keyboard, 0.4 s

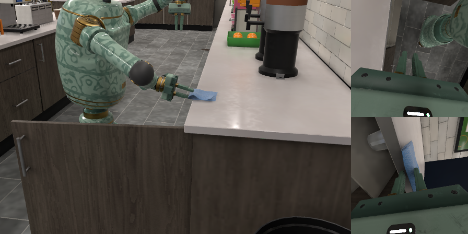R 70 489 1470, 95 22 -22, 22 -97 -4, 23. L 20 260 1860, -4 96 -29, -99 1 15, 14. Camera 1366, 0 38 93, 100 -1 0

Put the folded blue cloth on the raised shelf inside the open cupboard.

R> d1 r6 x23
